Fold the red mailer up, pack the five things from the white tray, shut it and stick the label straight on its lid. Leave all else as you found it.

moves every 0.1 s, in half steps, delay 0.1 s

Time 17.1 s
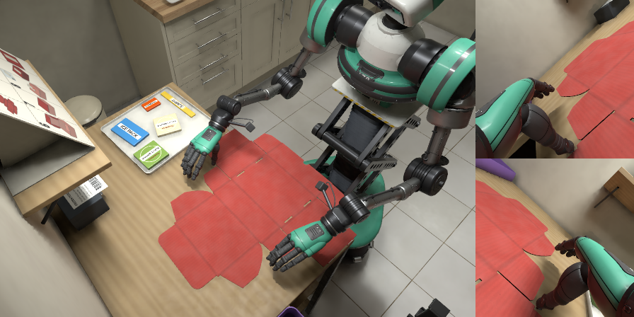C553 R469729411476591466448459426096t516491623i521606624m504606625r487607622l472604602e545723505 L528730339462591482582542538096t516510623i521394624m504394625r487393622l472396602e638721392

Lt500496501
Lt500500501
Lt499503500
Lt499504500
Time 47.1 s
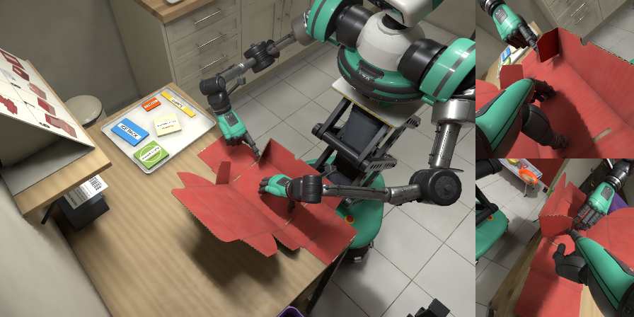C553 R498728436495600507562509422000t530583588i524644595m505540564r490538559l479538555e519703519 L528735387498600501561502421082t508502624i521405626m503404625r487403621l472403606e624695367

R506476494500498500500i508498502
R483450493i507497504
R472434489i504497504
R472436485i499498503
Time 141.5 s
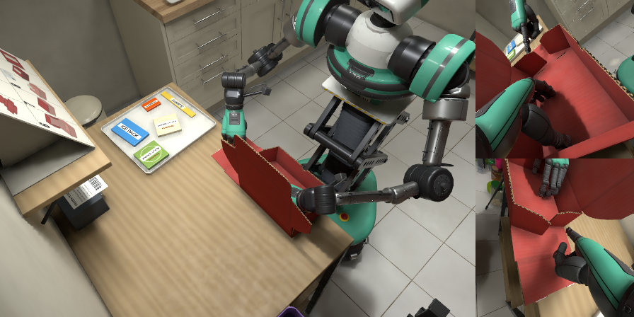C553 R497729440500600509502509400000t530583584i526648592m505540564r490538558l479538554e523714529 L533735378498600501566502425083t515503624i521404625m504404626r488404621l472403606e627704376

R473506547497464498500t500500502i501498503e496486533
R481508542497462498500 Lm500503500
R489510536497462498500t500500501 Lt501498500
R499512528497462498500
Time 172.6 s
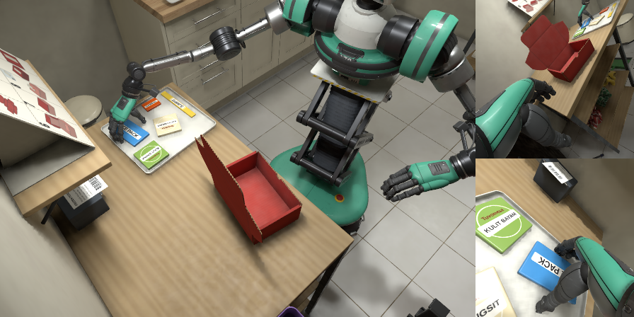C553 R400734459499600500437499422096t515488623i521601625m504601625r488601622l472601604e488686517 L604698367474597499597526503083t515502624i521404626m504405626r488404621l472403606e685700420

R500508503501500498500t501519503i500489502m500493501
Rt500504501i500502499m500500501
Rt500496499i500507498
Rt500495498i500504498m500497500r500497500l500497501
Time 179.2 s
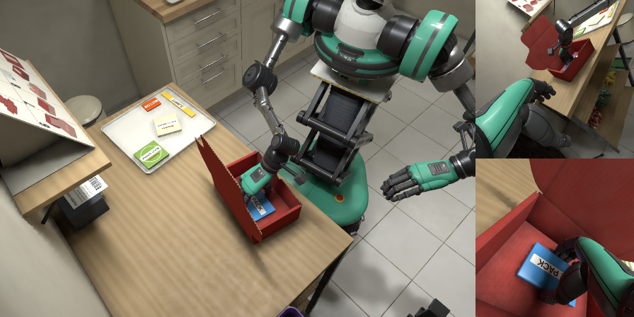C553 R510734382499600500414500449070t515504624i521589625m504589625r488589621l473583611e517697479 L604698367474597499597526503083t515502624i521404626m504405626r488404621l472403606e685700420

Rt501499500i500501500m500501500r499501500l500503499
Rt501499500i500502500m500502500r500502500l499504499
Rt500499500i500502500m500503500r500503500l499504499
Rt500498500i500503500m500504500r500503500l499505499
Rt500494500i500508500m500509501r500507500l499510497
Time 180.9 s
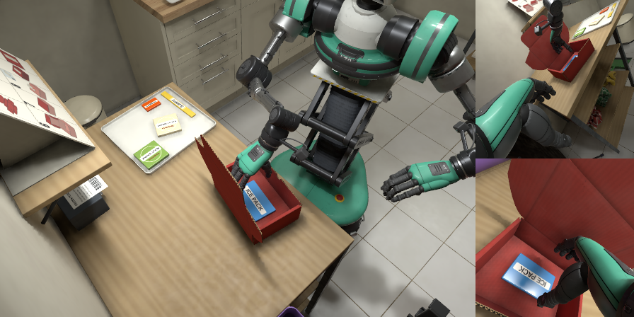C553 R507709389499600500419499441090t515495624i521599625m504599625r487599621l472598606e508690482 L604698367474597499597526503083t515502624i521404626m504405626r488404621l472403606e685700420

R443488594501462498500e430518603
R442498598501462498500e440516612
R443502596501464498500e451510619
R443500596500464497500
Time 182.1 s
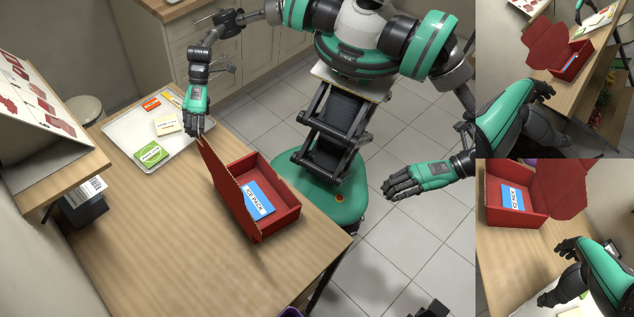C553 R465711447500600500489500401090t515495624i521599625m504599625r487599621l472598606e489683549 L604698367474597499597526503083t515502624i521404626m504405626r488404621l472403606e685700420

R409524559500464500500
R411524560500464500500
R411526560502462501500
R415524556502464501500
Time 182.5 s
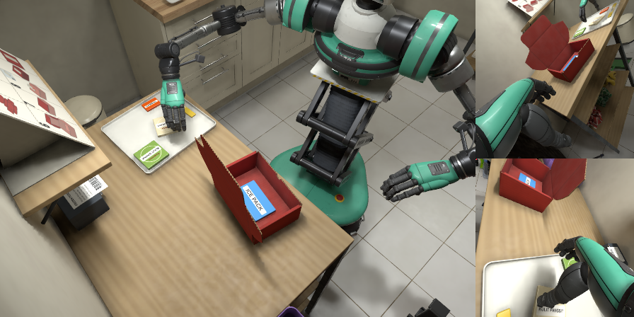C553 R445717460500600500517500401090t515495624i521599625m504599625r487599621l472598606e489683548 L604698367474597499597526503083t515502624i521404626m504405626r488404621l472403606e685700420

R426522549500468500500
R445516537500476500500
R473508519502488501500
hold
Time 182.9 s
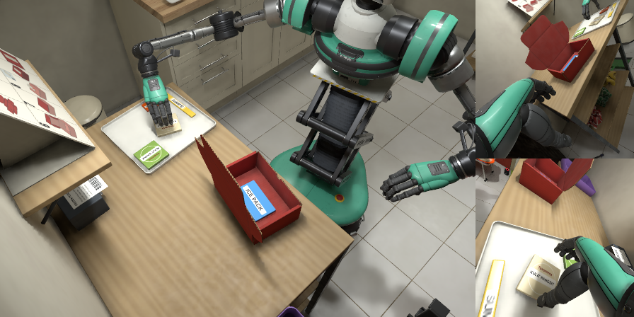C553 R433720468501600499534499406090t515495624i521599625m504599625r487599621l472598606e486682539 L604698367474597499597526503083t515502624i521404626m504405626r488404621l472403606e685700420

hold
R500498500
R500512500t500496500i500501501m500504500r500504500l500504498
R500542503t500491498i500509498m500509499r500510499l500507496
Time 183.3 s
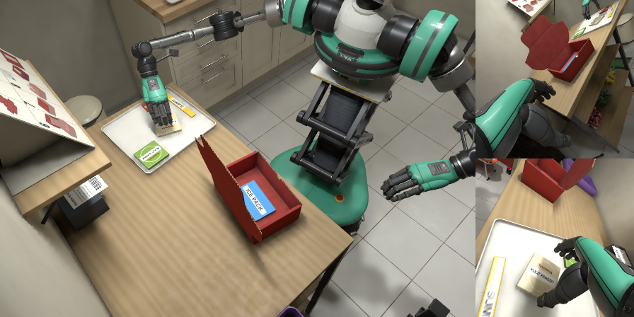C553 R433720468500600500534500406090t515495624i521600625m504599625r487599621l472598606e486682539 L604698367474597499597526503083t515502624i521404626m504405626r488404621l472403606e685700420

R502560504t500490497i500510497m500510498r500511498l499510494
R500554503i500507497m500507498l499508495
R499540502
R500522500
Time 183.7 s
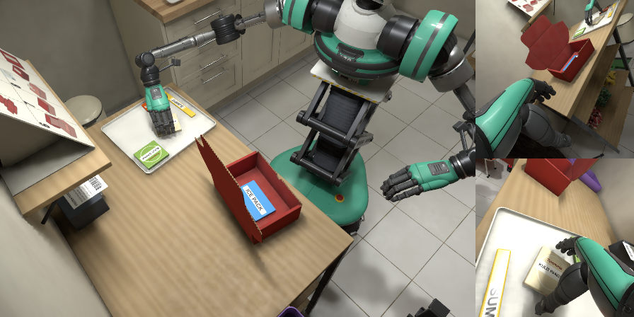C553 R433732468500600500534500406096t515484622i521609622m504610623r487611620l472607600e488686539 L604698367474597499597526503083t515502624i521404626m504405626r488404621l472403606e685700420

R502510501
R502504501
hold
hold
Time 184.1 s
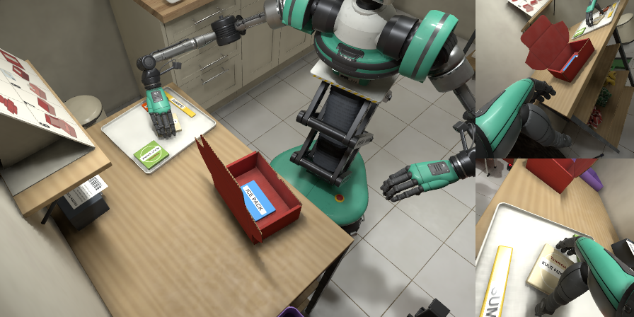C553 R433734469500600500534500406096t515484621i521610622m504610623r487611620l472608600e488687539 L604698367474597499597526503083t515502624i521404626m504405626r488404621l472403606e685700420

Rt500502501i500498501m500499501r500498501l500496503
Rt500509503i500493503m500493502r500492502l500491505
Rt500513503i500488503m500488502r500487502l500489506
R500498500t500512502i500489502m500488501
Rt500506501i500505499m500494501l500498501
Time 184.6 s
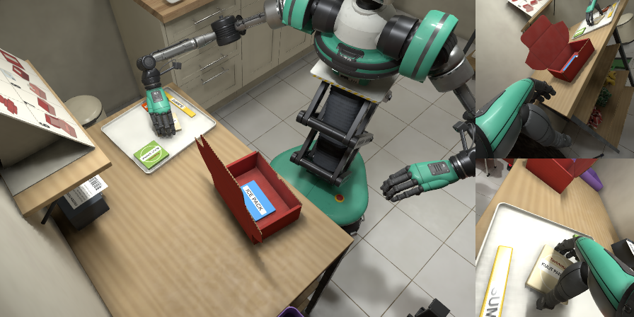C553 R433734468500600500534500406089t515495624i521598625m504599625r487599622l472598606e488687539 L604698367474597499597526503083t515502624i521404626m504405626r488404621l472403606e685700420

Rt500491498m500495500r500495500l500499500
Rt500494499i500494501m500499500r500499500l500497502
Rt500503501i499485503m500497500r500498500
Rt500518504i499481501m500493500r500498500l500498501
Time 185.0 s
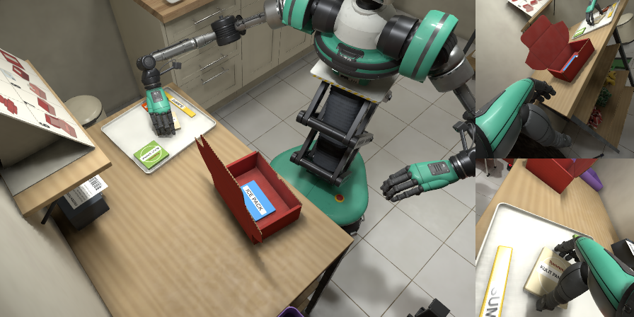C553 R433734468500600500534500406090t515490623i521594627m504596625r487597622l472595607e488687539 L604698367474597499597526503083t515502624i521404626m504405626r488404621l472403606e685700420

Rt500518504l501496502
Rr500497500
Rt501517503i500491499l500496501
Ri500491500r500498500
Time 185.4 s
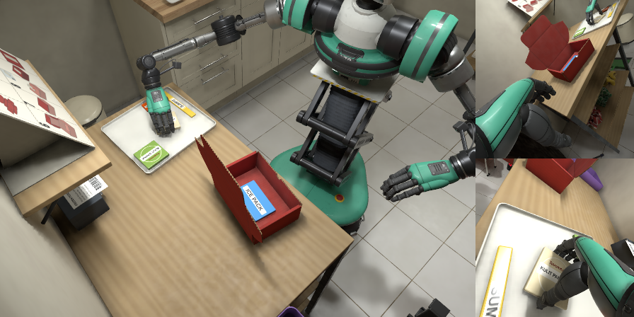C553 R433734469500600500534500406086t515492624i521592626m504593625r487594621l473591609e488687539 L604698367474597499597526503083t515502624i521404626m504405626r488404621l472403606e685700420

R500498500r500498500
R500494500
R500478500
R500458500
R500440500t499516503i500490501m500495500r500497500
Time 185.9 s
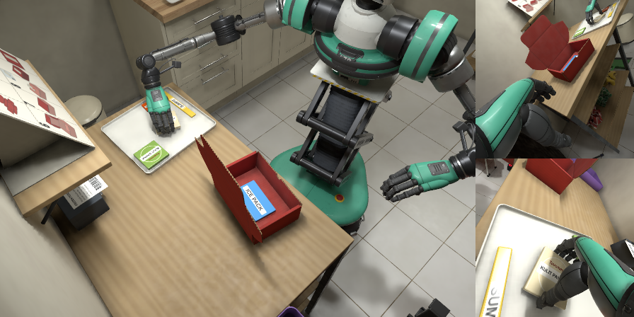C553 R433731468500600500534500406086t516492624i521593625m504593625r487594621l472589609e488685539 L604698367474597499597526503083t515502624i521404626m504405626r488404621l472403606e685700420

R500432500
R500450500
hold
R500496500
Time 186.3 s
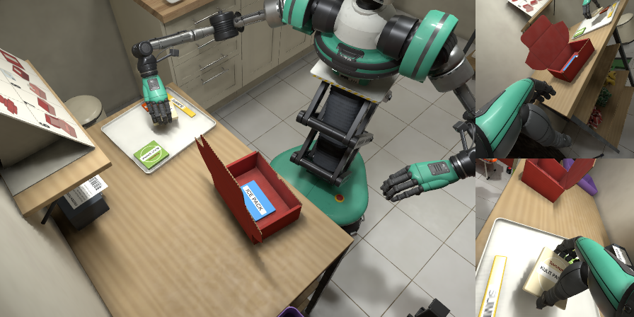C553 R433720468500600500534500406086t515492624i521592626m504593625r487593621l472589609e487683540 L604698367474597499597526503083t515502624i521404626m504405626r488404621l472403606e685700420

hold
R504498498
R531490479500498500500e501498511
R565480456500496500500t498515503e503500518
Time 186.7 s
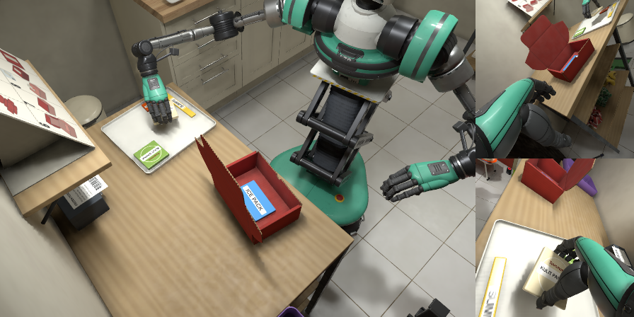C553 R435719467500600500534500406086t515492624i521592626m504593625r487593621l472589609e487682541 L604698367475597499597526503083t515502624i521404626m504405626r488404621l472403606e685700420

R585474441500496500500
R590474438500494500500
R589472440500494500500
R589474440500496500500
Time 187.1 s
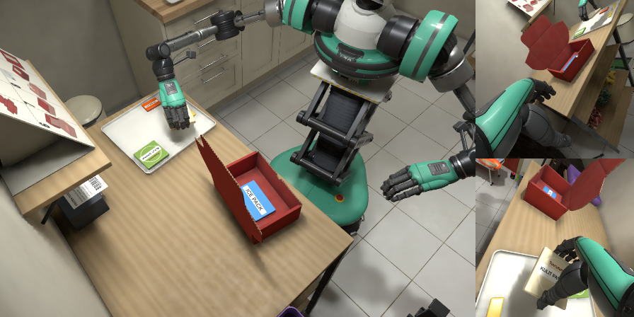C553 R454713454499600501538501408086t514492624i521592626m504593625r487593621l472589609e487684542 L604698367474597499597526503083t515502624i521404626m504405626r488404621l472403606e685700420

R588474438498496499500
R588476438498494499500t500516503i500489500
R584478433498494499500
R580482426500494500500
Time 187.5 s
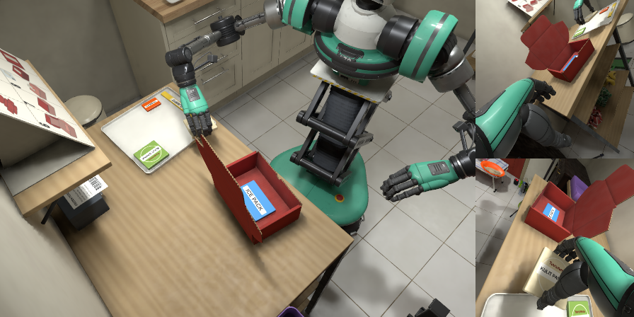C553 R471709442500600500541500409086t514492624i521592626m504593625r487593621l472589609e488686537 L604698367475597499597526503083t515502624i521404626m504405626r488404621l472403606e685700420

R572488420500494500500
R566494411498494499500
R561498408498496499500
R558498408500496500500
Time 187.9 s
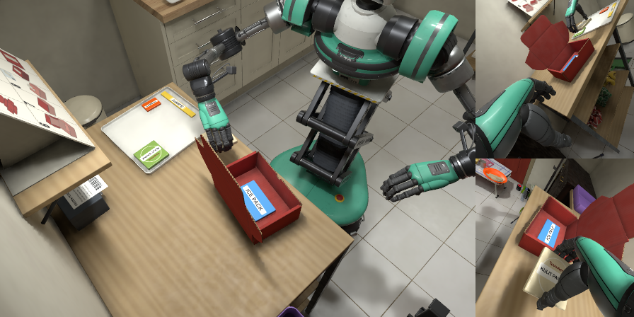C553 R487707423500600500545500411086t514491624i521591625m504593625r487593621l472589609e489689522 L604698367475597499597525503083t515502624i521404626m504405626r488404621l472403606e685700420

R558498408500494500500
R560498406498494499500
R560498406497496500500t501517504m500495500l500499501
R558500408499496502500
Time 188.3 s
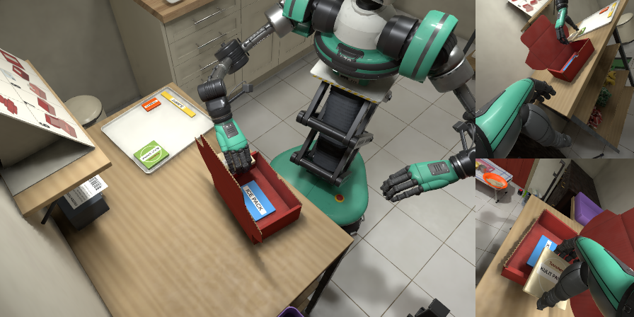C553 R500707402501600501549500413086t514491624i521591625m504593625r487593621l472590609e493688502 L604698367475597499597525503083t515502624i521404626m504405626r488404621l472403606e685700420

R552520418
R544548430
R528578455
R509596484497500500500
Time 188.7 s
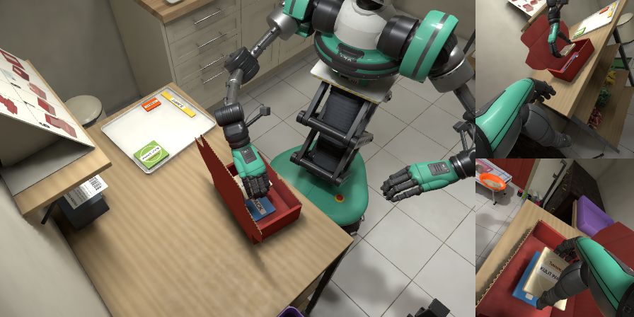C553 R511713385500600501550501414086t515491624i521591625m504592625r487593621l472589609e502686486 L604698367475597499597526503083t515502624i521404626m504405626r488404621l472403606e685700420

R497588500
R497562503e504518511
R499534502t500516503
R499518502
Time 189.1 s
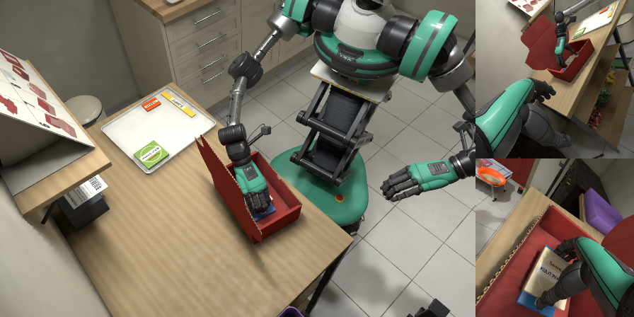C553 R511729384500600500550500414086t515491624i521591625m504592625r487593621l472588609e505692486 L604698367474597499597526503083t515502624i521404626m504405626r488404621l472403606e685700420

R499510502
R499508502
hold
hold
Rt500510503i500494501m500498500r500499500
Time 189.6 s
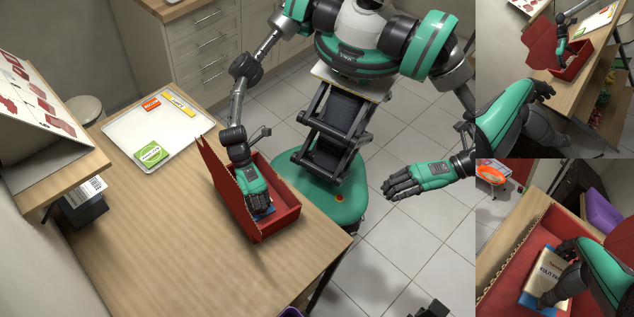C553 R511730384499600500550501413086t515491624i521591625m504592625r487592621l472588609e505692486 L604698367474597499597526503083t515502624i521404626m504405626r488404621l472403606e685700420

Rt500502500i500499500m500499500r500499500
Rt500499500i500501500m500501500r500501500l500501500
Rt500499500i500501500m500502500r500502500l500502499
Rt500499500i500502500m500503500r500503500l500503499
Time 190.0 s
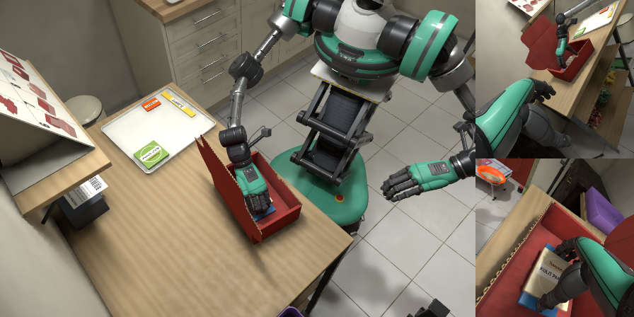C553 R511731384500600500550500413089t515488623i521592625m504592625r487593621l472589609e505692486 L604698367474597499597526503083t515502624i521404626m504405626r488404621l472403606e685700420

Rt500499500i500503500m500504500r500503500l500504499
Rt500494497i500510500m500511500r500510500l499510496
Rt500494497m500514500r500508500l499512494
Rt500497499i500506499m500514500r500506500
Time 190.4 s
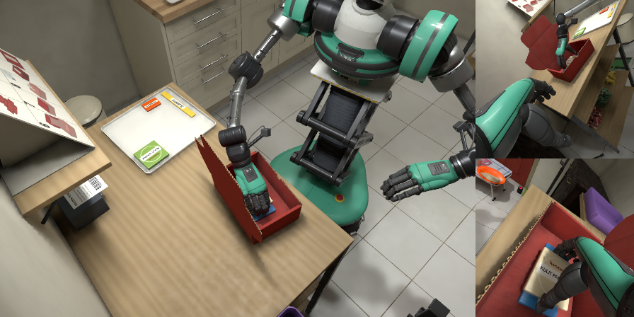C553 R511731384500600500550500413096t515484621i521601626m504599625r487601622l473594607e505692487 L604698367474597499597526503083t515502624i521404626m504405626r488404621l472403606e685700420

Rt500503501i500503499m500511499r500504500l499508496
Rt500505502m500507499
Rm500499500
Rt500502501m500495501l500502499
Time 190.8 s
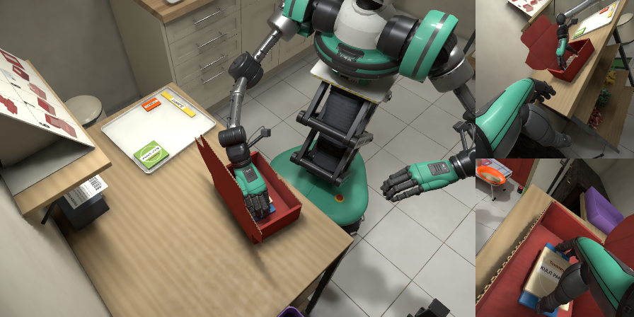C553 R511731384500600500550500413096t515487622i521606624m504612624r487606621l472603603e505692487 L604698367474597499597526503083t515502624i521404626m504405626r488404621l472403606e685700420

Rm500494501
R500480500
R500438500m500497500
R496402505500502500500m500499500
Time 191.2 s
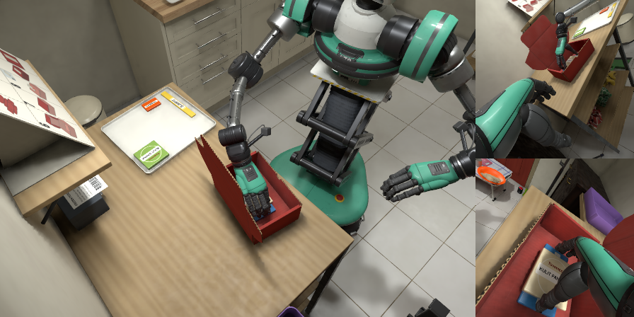C553 R511725384500600500550500413096t515488623i521606624m504606625r487606621l472604602e504691486 L604698367474597499597526503083t515502624i521404626m504405626r488404621l472403606e685700420

R489396519500506500500
R476414540500514500500
R457450566501526498500
R444482586501534498500
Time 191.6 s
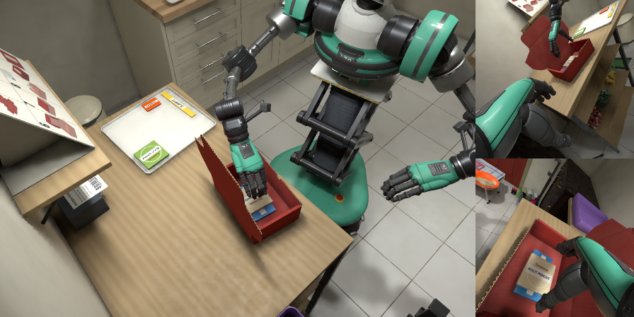C553 R507708391500600499543500410096t515488623i521606624m504606625r487606621l472604602e500687489 L604698367474597499597526503083t515502624i521404626m504405626r488404621l472403606e685700420

R440496594502538501500
R440500594502538501500
R440502594501536498500
R440504594501536498500e476496604
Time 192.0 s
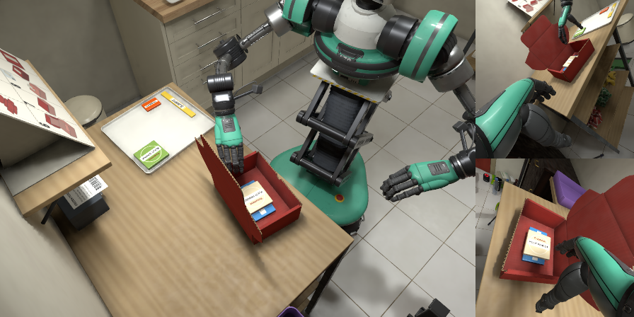C553 R493707413500600499513499401096t515488623i521606624m504606625r487606621l472604602e491691515 L604698367474597499597526503083t515502624i521404626m504405626r488404621l472403606e685700420

R437504594503538500500
R431506586503538500500
R417510566500536500500
R405516542500536500500
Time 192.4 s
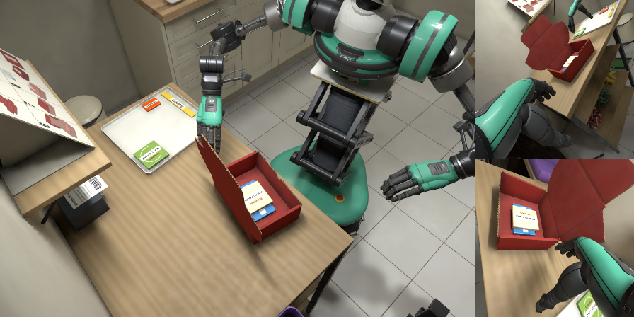C553 R480708430500600500488500401096t515488623i521606624m504606625r487606621l472604602e488689531 L604698367474597499597526503083t515502624i521404626m504405626r488404621l472403606e685700420

R398520517503538500500
R394524501503538500500
R392526494500536500500
R393526492499536502500
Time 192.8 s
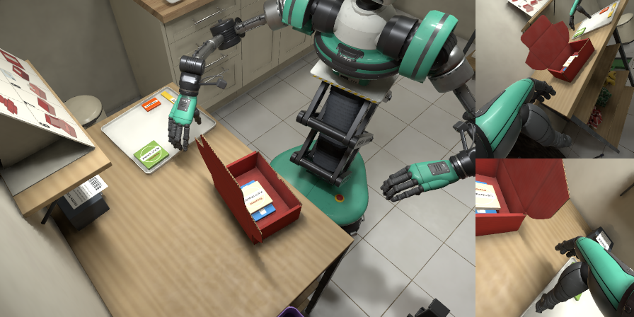C553 R457713433501600500461501408096t515488623i521606624m504606625r487606621l472604602e488688535 L604698367474597499597526503083t515502624i521404626m504405626r488404621l472403606e685700420

R395524494500538503500
R395524494500538503500
R395524494502536501500
R410522494502530501500
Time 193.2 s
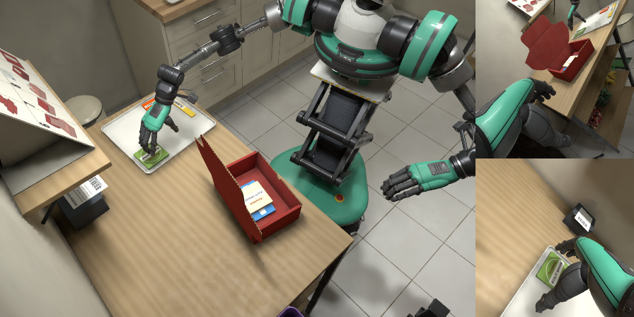C553 R433718432501600500437501423096t515488623i521606624m504606625r487606621l472604602e488688526 L604698367474597499597526503083t515502624i521404626m504405626r488404621l472403606e685700420

R451512495500518503500
R484502497
R498498499
hold
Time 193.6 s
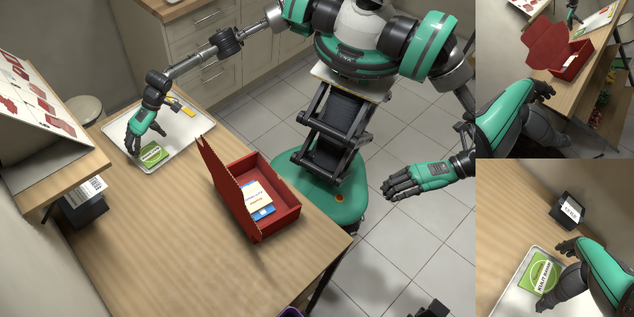C553 R424720431500600500428501430096t515488623i521606624m504606625r487606621l472604602e488686518 L604698367474597499597526503083t515502624i521404626m504405626r488404621l472403606e685700420

hold
R506534505
R509564511500498500500
R506560508
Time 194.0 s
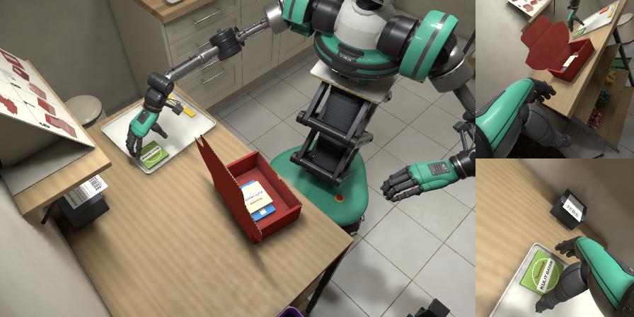C553 R425725432500600501429501430096t515488623i521606624m504606625r487606621l472604602e488687519 L604698367474597499597526503083t515502624i521404626m504405626r488404621l472403606e685700420

R503536503
R506520505
R511512512
R515512516
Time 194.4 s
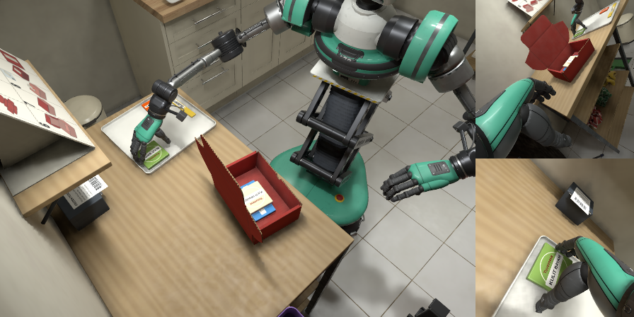C553 R426732433499600500429499430096t515488623i521607624m504608625r487606621l472604602e489690521 L604698367474597499597526503083t515502624i521404626m504405626r488404621l472403606e685700420

R517514517501500498500m500497501
R509514511i500498501
R500514503i500497501m500495501
R498514499
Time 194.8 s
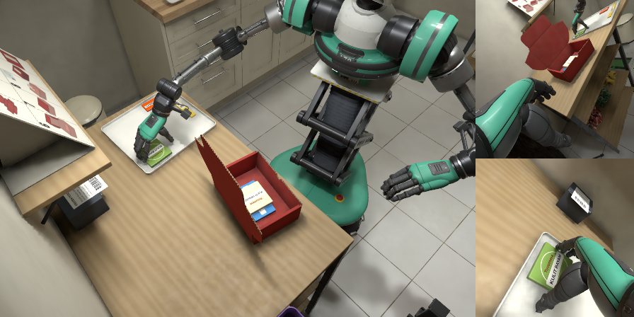C553 R428733435499600499429498429096t515488623i521607624m504608625r487606621l472604602e490692525 L604698367474597499597526503083t515502624i521404626m504405626r488404621l472403606e685700420

R498508496
Rm500500501
Ri500501500m500502500
hold
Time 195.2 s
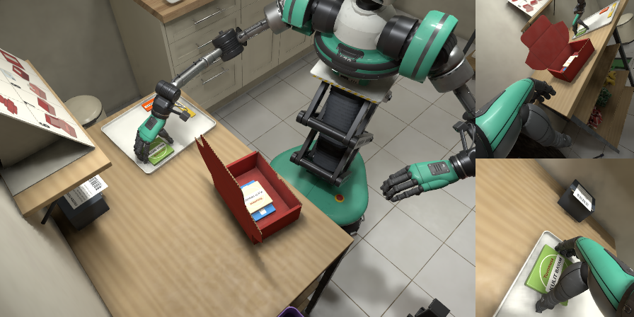C553 R427734435500600500429499430096t515488623i521605624m504605626r487606621l472604602e490692524 L604698367474597499597526503083t515502624i521404626m504405626r488404621l472403606e685700420

hold
Rm501501500
hold
Rt500505501i500495501m500494500r501494500l500496502
Rt500511501i500489501m500488500r501488500l500492504
